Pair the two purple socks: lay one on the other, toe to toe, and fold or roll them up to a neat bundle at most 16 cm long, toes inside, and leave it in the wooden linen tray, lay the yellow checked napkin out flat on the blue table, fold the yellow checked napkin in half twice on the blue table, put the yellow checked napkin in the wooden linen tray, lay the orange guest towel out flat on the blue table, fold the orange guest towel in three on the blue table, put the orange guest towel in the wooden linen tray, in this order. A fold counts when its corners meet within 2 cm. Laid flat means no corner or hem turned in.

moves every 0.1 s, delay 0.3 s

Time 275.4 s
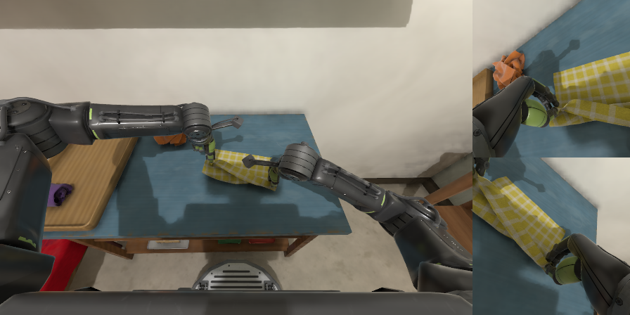C551 R534621321498598482510518598000t516544622i523553624m507551624r490543556l478542551e601596282 L482617342505597476520475405000t516458623i524445625m506446624r490457556l478458551e413549304 E500551

R500482497e504481512 L499490496
R500486497e504484509 L500492496
R500491496 L500495496
R499497495e503493503 L500498495
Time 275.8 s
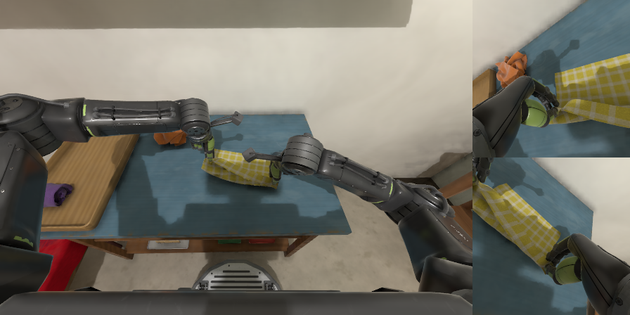C551 R534613320498598483510518598000t516544622i523553624m507551624r490543556l478542551e603588288 L481613341505597476520475405000t516458623i524445625m506446624r490457556l478458551e412547304 E500551

R499503495e504493502 L499501494
R499509495e506493500 L499504494
R499512495e506494499 L499506494
R499511496 L500506495
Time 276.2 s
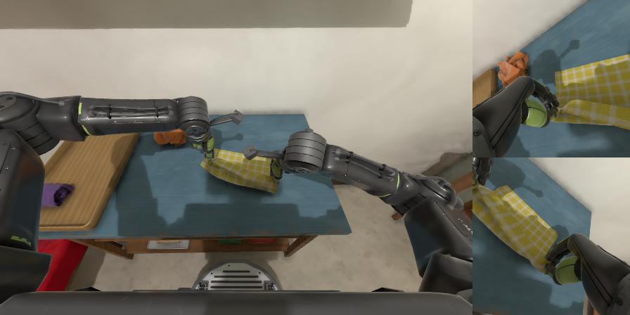C551 R534613318498598482510518598000t516544622i523553624m507551624r490543556l478542551e604584290 L481612339505597476520475405000t516458623i524445625m506446624r490457556l478458551e411547303 E500551

R499508497 L500504496
R500503500 L500500499
R501499505 L500498501
R502497510499500500500 L500496503
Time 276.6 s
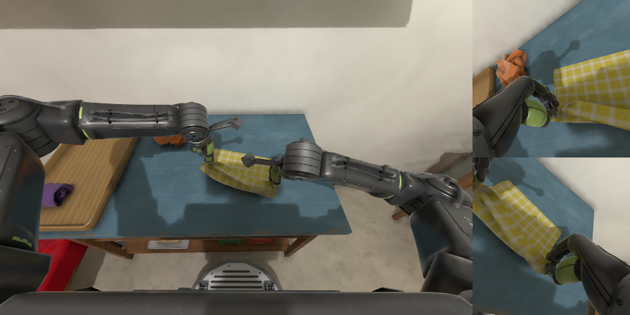C551 R534618317498598482510518598000t516544622i523553624m507551624r490543556l478542551e606583289 L481615337505597476520475405000t516458623i524445625m506446624r490457556l478458551e411548303 E500551

R503496514 L501495504
R503496516499500501500 L501494505
R504496515 L501494505
R503496513499500500500 L500495504
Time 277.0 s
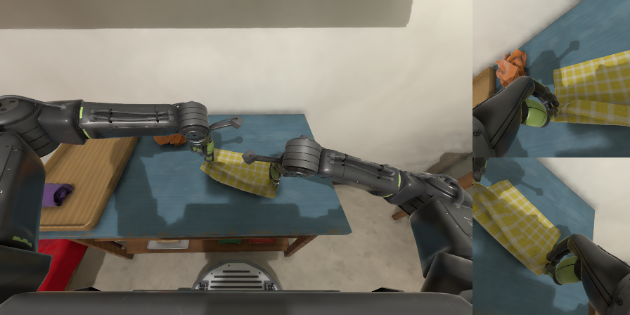C551 R535617321498598481510519598000t516544622i523553624m507551624r490543556l478542551e606582289 L481614339505597476520475405000t516458623i524445625m506446624r490457556l478458551e411548303 E500551

R502497510 L500496502
R500498505 L500497501
R500499501
hold
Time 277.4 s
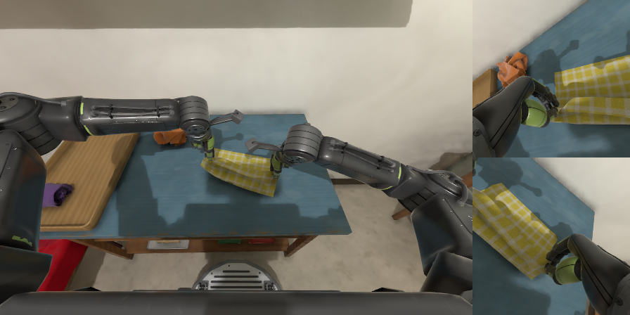C551 R536616327498598479510521597000t516544622i523553624m507551624r490543556l478542551e606581290 L482612341505597476520475405000t516458623i524445625m506446624r490457556l478458551e412547304 E500551

hold
R500499499
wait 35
R499501502499500500500 L499502503
R499503505498501500500 L498504507499501500500
R499504508498502500500 L497506509498502499500
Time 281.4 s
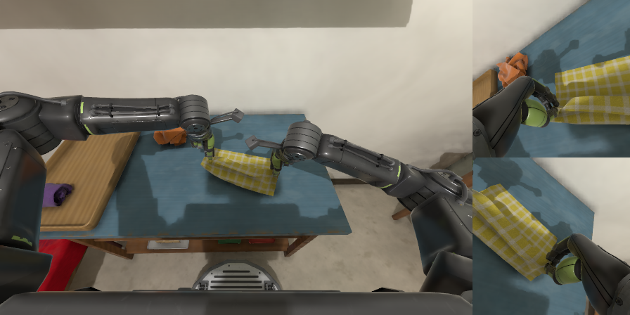C551 R536616327498598480510521597000t516544622i523553624m507551624r490543556l478542551e606581290 L482612341505597476520475405000t516458623i524445625m506446624r490457556l478458551e412547304 E500551

R498505509498502500500 L497506511498501499500
R498506509498502501500 L497507512498501499500
R499507509498502501500 L498508512498501500500
R500507510498502500500e496498504 L499508511498501500500
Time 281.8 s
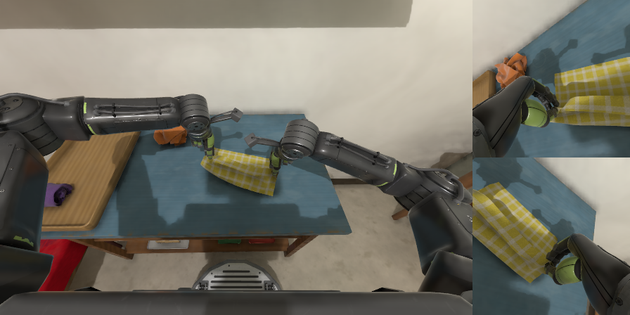C551 R536618330497597477512523597000t516544622i523553624m507551624r490543556l478542551e604582291 L481614344505596474518473405000t516458623i524445625m506446624r490457556l478458551e412549304 E500551

R500507510498501500500 L499508511498501500500
R500506509498501500500 L499508511498501499500
R500507509498501501500 L500508511498501499500
R501507509498501501500 L501508511498501500500
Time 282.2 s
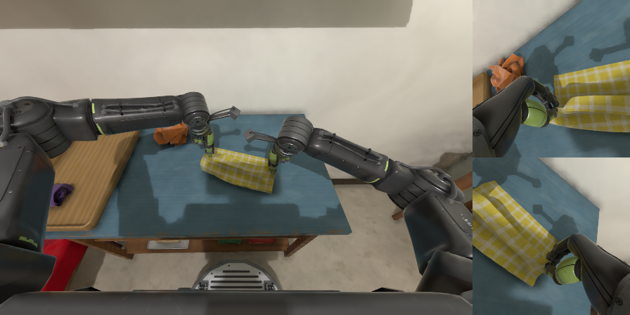C551 R535622335496596473514527595000t516544622i523553624m507551624r490543556l478542551e602582292 L480618351505595470517469406000t516458623i524445625m506446624r490457556l478458551e415551305 E500551

R502507509498502500500 L501508511498501500500
R502507509498502500500 L501509511498501499500
R503507509 L502509510498501499500
R503507508498501501500 L502508510499501500500
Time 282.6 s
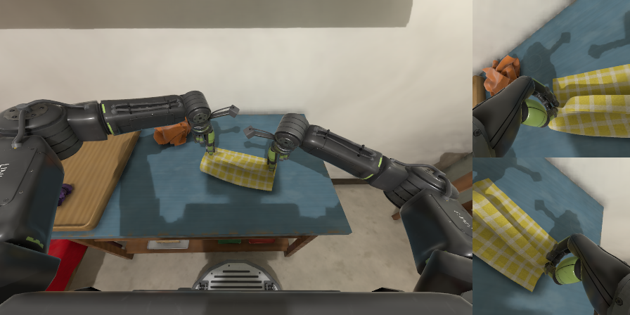C551 R535625339495595470516531594000t516544622i523553624m507551624r490543556l478542551e601582293 L480622355505594467515466407000t516458623i524445625m506446624r490457556l478458551e418554306 E500551

R502507508498501501500 L502508509499502500500
R501506508 L502508509498502500500e512503504
R502505508499501500500 L502508509
R502504508498501500500 L502507509499501500500
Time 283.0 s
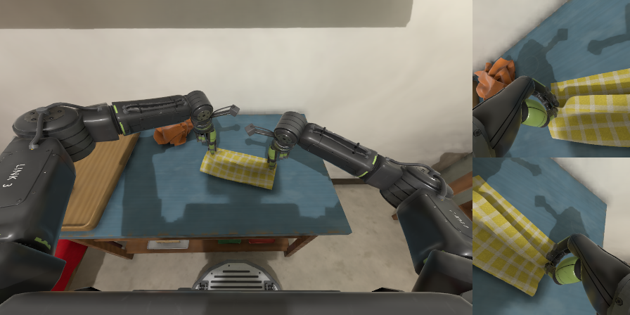C551 R536629343493594467517534592000t516544622i523554624m507551624r490543556l478542551e599583294 L481627360505593463513463408000t516458623i524445625m506446624r490457556l478458551e422557308 E500551

R502504507 L501507509499502499500
R501504506499501500500t500510496 L501506508499502499500
R501503505499501500500 L501505505499501500500
L501502502
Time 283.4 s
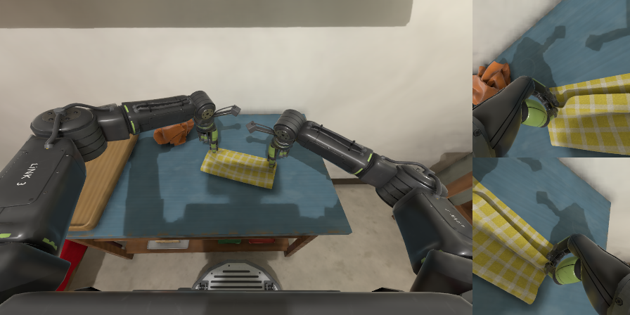C551 R537631347493593464518536591000t517544622i523554624m507552624r490543556l478542551e598583295 L482630364505592461510460409000t516458623i524445625m506446624r490457556l478458551e427558309 E500551

hold
hold
hold
hold
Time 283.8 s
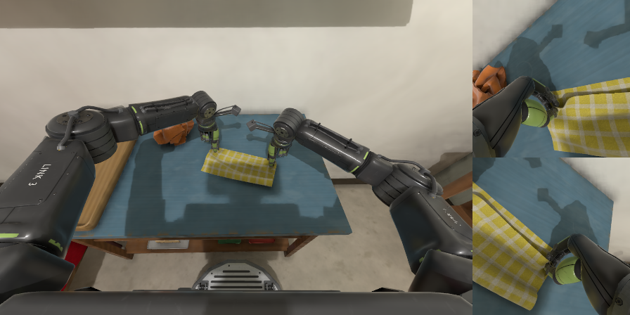C552 R537632348493593463519537591000t517544622i523554624m507552624r490543556l478542551e597583295 L482632366504591460510459409000t516458623i524445625m506446624r490457556l478458551e429559309 E500551

hold
L500499500
hold
hold
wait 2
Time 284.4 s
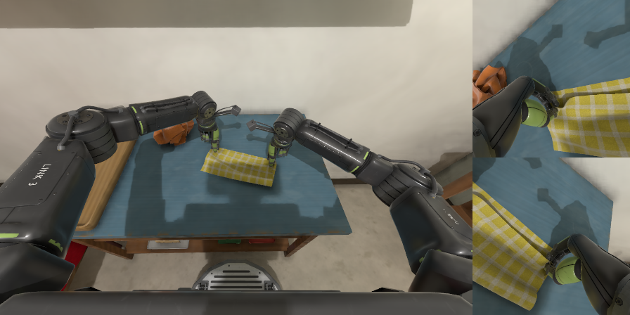C551 R538632348493593464519537591000t517544622i523554624m507552624r490543556l478542551e597583295 L482632366504591460510460409000t516458623i524445625m506446624r490457556l478458551e429559310 E500551

R500499501 L500499500500501500500
R501500503500501500500 L500499502
R501500504 L501500503
R501500505500501500500 L501501503500501500500
R501500505500501500500 L501501504
R502501506 L501500504500501500500
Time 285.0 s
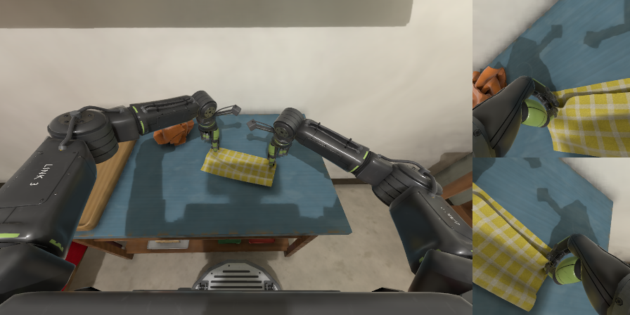C551 R538632349492593463520537591000t517544622i523554624m507552624r490543556l478542551e596583295 L482632367504591460509459409000t516458623i524445625m506446624r490457556l478458551e430560310 E500551

R502501505500501500500 L501500504
R501500505 L501501503500501500500
R501500504500501500500 L501501502
R501500503 L501500502
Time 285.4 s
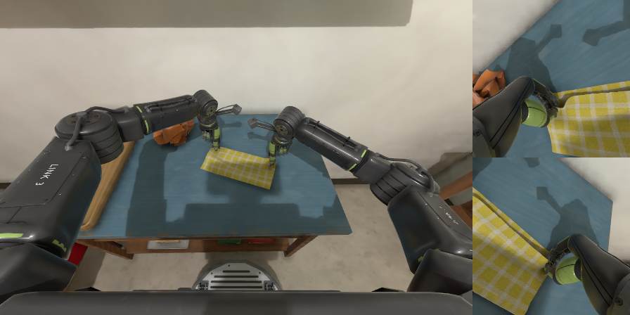C551 R539633352492593463521538590000t517544622i523554624m507552624r490543556l478542551e595583296 L483633369503591459508459409000t516458623i524445625m506446624r490457556l478458551e433561310 E500551

L500499501501501500500
hold
L499499499500500500500
hold
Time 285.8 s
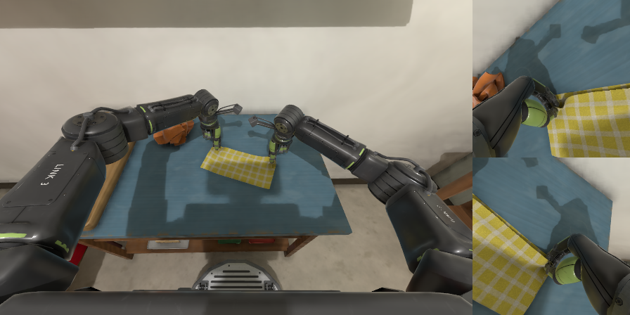C551 R539633354491593463522538590000t517544622i523554624m507552624r490543556l478542551e594583296 L484633371503591459507459409000t516458623i524445625m506446624r490457556l478458551e434561311 E500551

hold
hold
hold
R501499499 L501499499
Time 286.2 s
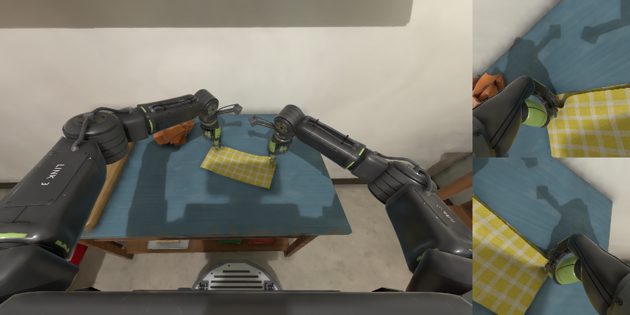C551 R539633354491593463522538590000t517544622i523554624m507552624r490543556l478542551e594583296 L483633371503591459507459409000t516458623i524445625m506446624r490457556l478458551e434561311 E500551

R503499500 L502500500
R503500500 L502500500
R503500500m499494497 L502499500m500505498
R502499500t500506498i499497499m499497498r500499502l500499501 L501498501t501492497i498505498m500503499r500501502l500501501
R501497501t499495501i500504501m500505500r500499504l501499503 L500498502t500503500i499498500m500497501r500502506l500501503
R501497503t498489502i501507501m500509501r500498508l501497506 L500498503t499509501i500494500m500493501r501503506l501503506
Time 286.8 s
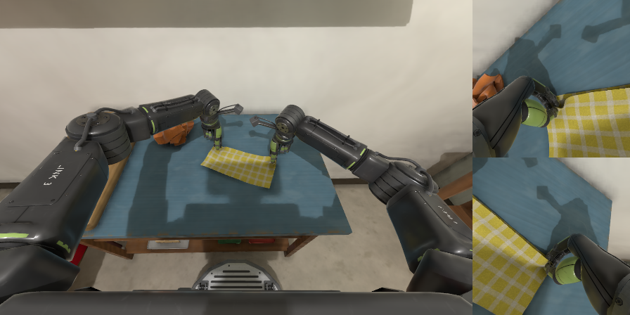C551 R541634354491593463522538590000t517544622i523554624m507552624r490543556l478542551e595583296 L484634371503591459506459409000t516458623i524445625m506446624r490457556l478458551e436562311 E500551

R501497504t498487502i501508501m500510501r500499505l501498507 L500498503t499511501i500493500m500492501r500501507l501502507
R501498504t499487502i500509501m500510501 L500498503t499512502i500491501m501491501
R501497503501500500500t500493500i500505500m500506500r500500502 L500497504t500507501r500499503
R501495502504499499500t500495500i500505500m500505500l500500501 L500495504503501500500t500505500i500495500m500495500r500500502
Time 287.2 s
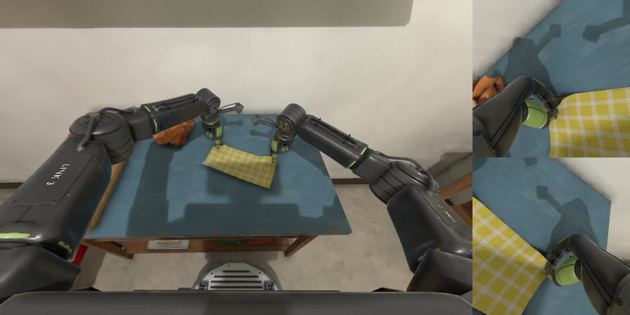C551 R541633356491593463522538590009t515535624i524560625m506560625r490541563l479539557e595583296 L485633373503591459506459409010t515465624i524441625m506440625r490460562l479461557e437562311 E500551

R501493501506498499500t500496500i500504500m500504500r500500502 L499492503507503500500t500504500i500496500m500496500
R501491501507497499500t500496500i500504500m500504500 L499490502508503500500t500504500i500496500m500496500
R502489500508497498500t500495500i500504500m500504500r500499501 L499489502508503500500t500505500i500496500m500496500
R503489501508497498500r500499501 L499488502508503500500i500497500m500497500e490491499
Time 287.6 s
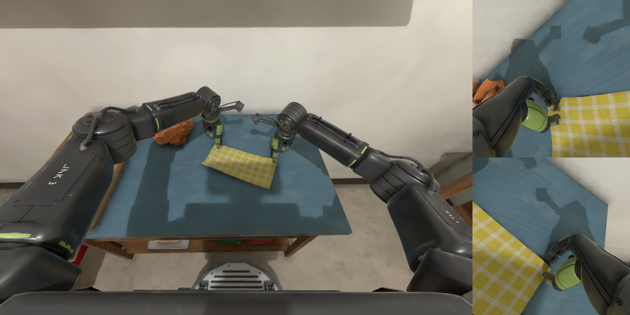C552 R542631357493595469520532593026t515526624i524568625m506568625r490541565l479539559e596582296 L485631375502594465504465406026t515474624i523433626m506432625r490460566l479461559e437561311 E500551

R502489501508496499500t500497500i500503500m500503500 L499488501508504500500t500504500i500497500m500497500
R503489501506492500500 L498489498506508499500
R504490502504488500500t500497500i500503500m500503500e510492497 L497490496504513498500t500503500i500497500m500497500
R504490502504486501500 L494490495504516498500
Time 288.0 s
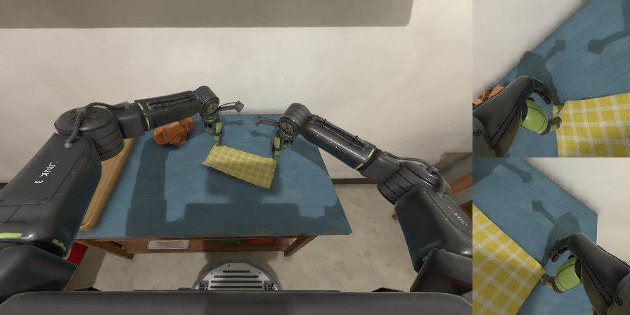C551 R543628358496598479516522596034t515522624i524571625m506571625r490540566l479539559e599581294 L484627377500597475500475403034t515478624i523429626m506429625r490460566l479461559e432557310 E500551

R504490502504485501500t500497500i500503500m500503500 L492490493504516498500t501502500i500497500m500497500
R505490502503485501500 L490491491504516498500
R506489502503485501500t501497500i500502500m500503500 L489490490504516498500t500503500i500497500m500498500
R507489502504485501500 L487491489503516498500
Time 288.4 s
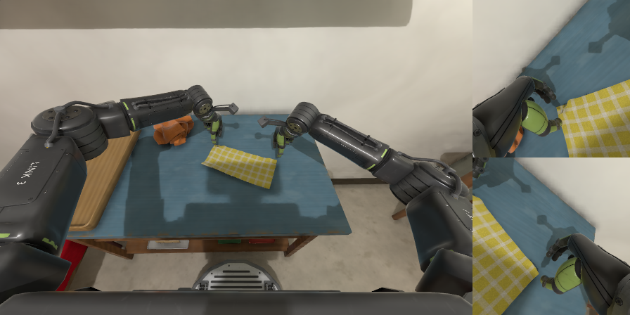C551 R545624360499599484497516599040t514520624i524574625m506574625r490540566l479539559e604579292 L482624375498598481479481404040t515481624i523426626m507426625r490460566l479461559e423556308 E500551

R506490501504485501500t500497500i500503500m500502500 L486490488503516498500t500503500i500497500m500497500
R506491501503485501500t500498500i500502500 L486491488503515497500m500498500
R506491501503485501500t500497500i500503500m500502500 L486491488503515497500t500503500i500498500m500497500e479497488
R506491502504486501500m500502500 L485492488504516498500t500502500
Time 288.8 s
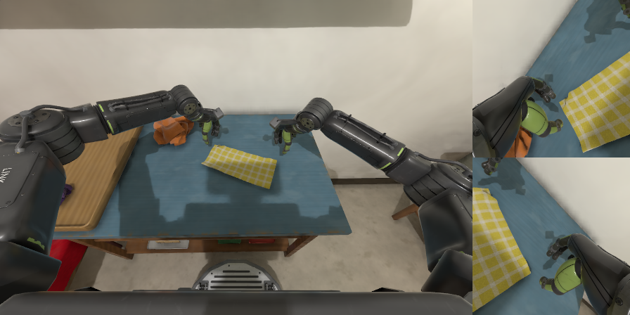C551 R548620361501599489474511596045t515517624i524577625m506577625r490540566l479539559e609576290 L477620371497599487455487411045t515483624i523423626m507423625r490460566l479461559e413556304 E500551

R506492501504485501500t500497500i500503500m500503500 L486492489504516498500t500503500i500498500m500497500
R506494500503485501500 L488494489503516498500i500498500
R505493501503485502500t500497500i500503500m500503500 L489493490503516498500t500503500i500497500m500498500
R504493501504485502500t500498500 L491494491504516498500
